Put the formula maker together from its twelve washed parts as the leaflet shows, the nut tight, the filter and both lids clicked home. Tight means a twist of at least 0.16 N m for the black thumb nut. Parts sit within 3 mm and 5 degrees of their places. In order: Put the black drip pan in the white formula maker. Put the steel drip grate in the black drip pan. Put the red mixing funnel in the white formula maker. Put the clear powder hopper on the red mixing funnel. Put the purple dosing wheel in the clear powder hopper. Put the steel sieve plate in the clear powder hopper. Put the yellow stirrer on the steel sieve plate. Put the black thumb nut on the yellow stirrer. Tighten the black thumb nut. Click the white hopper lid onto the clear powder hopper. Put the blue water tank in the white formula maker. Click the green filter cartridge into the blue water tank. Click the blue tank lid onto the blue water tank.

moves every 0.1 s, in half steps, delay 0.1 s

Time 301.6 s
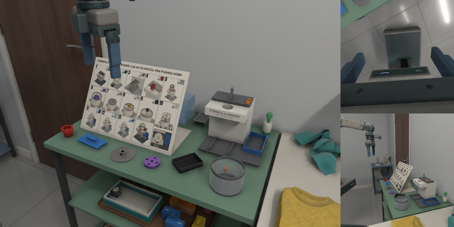C528 R460549394500600500566500425110e399481331

hold
B504500503
B513500512
B527501524
R502502504 B540501537
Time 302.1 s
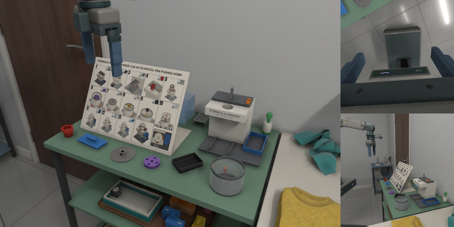C528 R461549399500600500568500427110e403481334

B551502546
B559503552
B565504558
R500500503 B567504559
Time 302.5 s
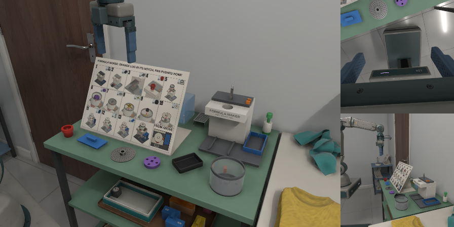C528 R464549422500600500576500435110e412481348

B566503557
B562503553
B555503548
B546502541
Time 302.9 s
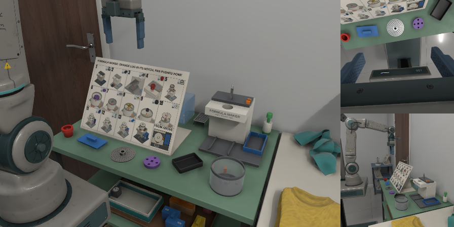C528 R464549453500600500586500449110e425481372

B533501528
B520501515
R502498495
hold
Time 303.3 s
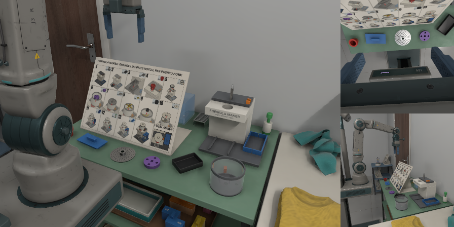C528 R462549468500600500589500455110e430481386

R501500497
hold
hold
hold
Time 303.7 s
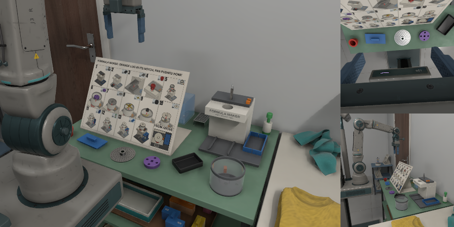C528 R463549467500600500589500455110e430481386

R513506485502504499500 B500500500
R527516469504508498494
R546526448507514496500
R556534438509518496496
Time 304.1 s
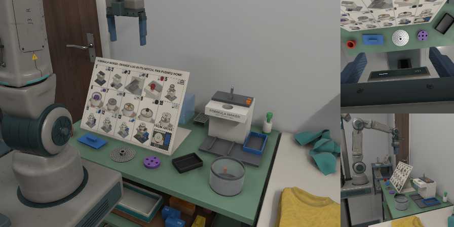C528 R466551463501600502587500452104e430481384

R560542432510520493500
R558548433510520493496
R557556436509520491500
R559562439509520491496
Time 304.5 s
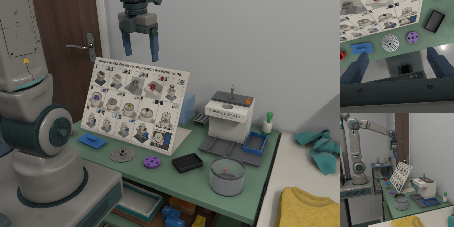C528 R478560449506599508580500440096e428480374

R560566445509520491500
R560568450509520491495
R554574455509520491500
R549578460509520491496
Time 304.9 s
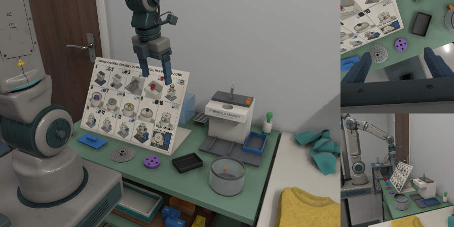C528 R491576437514598514569500428087e428480372

R544584462511520490500
R543588465508520489497
R540588469508518489500
R536588473506518490497
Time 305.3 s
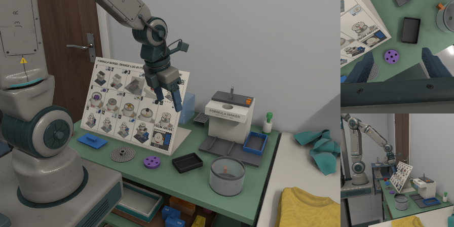C528 R500594430523596518559501419080e433481380

R531592478506516490500
R527596482505514488500
R521586487504512491500
R513574489503510492500
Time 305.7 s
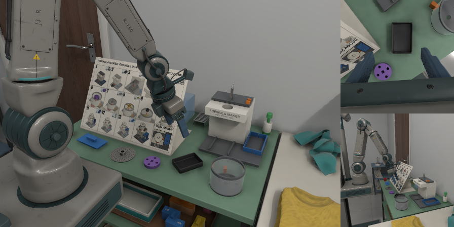C528 R505611426531593518551500414077e441483391

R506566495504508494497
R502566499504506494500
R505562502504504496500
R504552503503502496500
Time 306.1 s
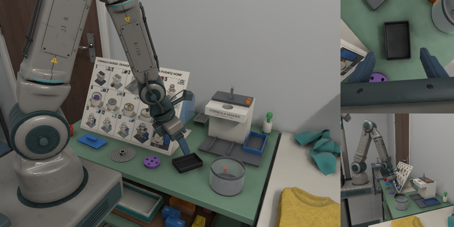C528 R507626425536591518546500411074e462490396

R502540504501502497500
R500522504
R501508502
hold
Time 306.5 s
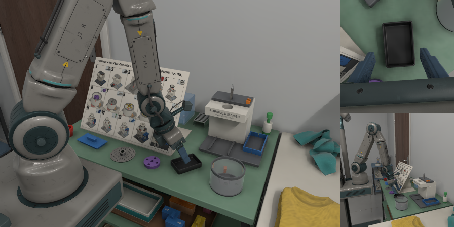C528 R507632426537591518545500411074e469493399

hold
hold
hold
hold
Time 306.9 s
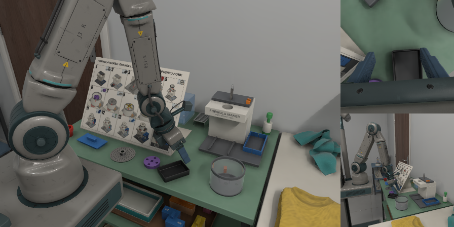C528 R507632426537591519545500411074e469493399

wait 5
R500498500
R500490500e504492496
R500476500e504478496
R500462500e503462496
R500450500e492452497
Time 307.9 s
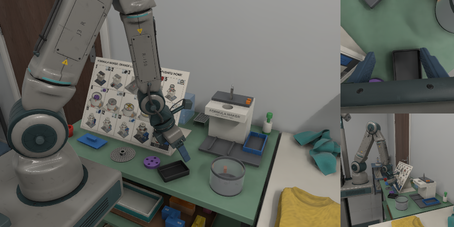C528 R507629426537591519545500411074e469491398

R500446500e487450497
R500452500e493454499
R500458500e500458500
R500458500e500458500
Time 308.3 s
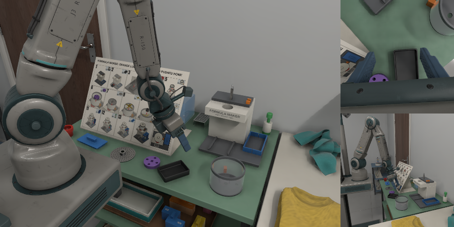C528 R507619426537591519545500411074e467481397

R500458500e501458502
R500456500e500456500
R500456500e502456499
R500460500e505458502
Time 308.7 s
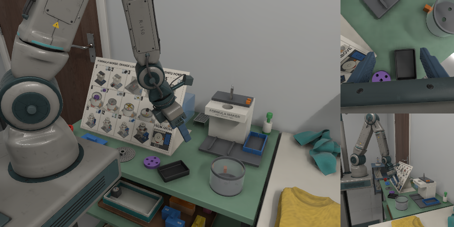C528 R507610426537591518545500411074e467473398

R500470500e516466505
hold
hold
hold
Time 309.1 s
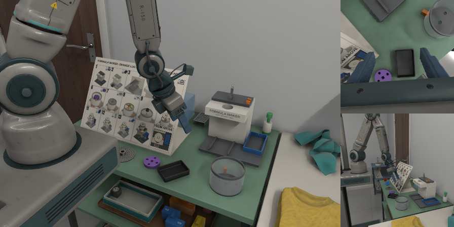C528 R507604426537591519545500411074e469466398

hold
R500498500
R500500500500500500503
R499516494500500504500
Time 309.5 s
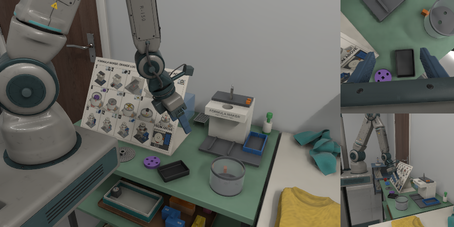C528 R507604426537591519545500411074e469466398

R496538488497500508494
R493562481494502514500
R488580477493502517500
R484590472494502514500
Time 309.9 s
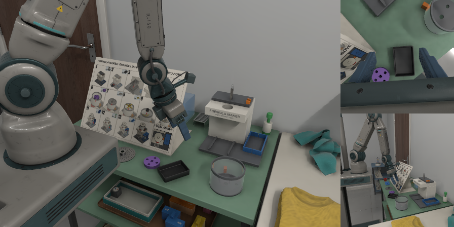C528 R506613423531594516544501410071e480474400

R481590471496500509500
R475578477
R470560484499500503503
R471542488
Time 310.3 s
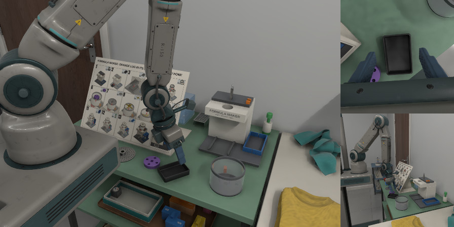C528 R503629419525596513544501410071e493485402

R478528491500500500495
R487514496
hold
R500500500
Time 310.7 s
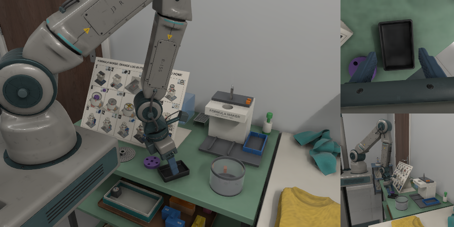C528 R498636417525596513544501410069e499493404

hold
hold
hold
R496504497
R491510496498500501503
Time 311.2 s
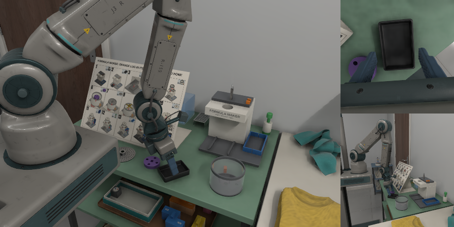C528 R498636417525596513544501410069e499493404

R487518493
R487522491500500500496
R487524493500500500500
R491520496
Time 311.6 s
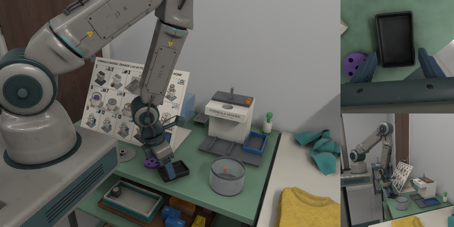C528 R495640415525596513544501410068e502499405

R495516498
R497510499
R499506498
hold
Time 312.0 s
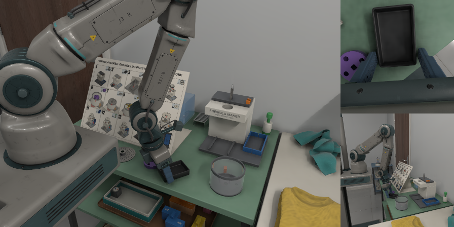C528 R494643415525596512544500410068e504502405

hold
R500500500500500500494
hold
hold
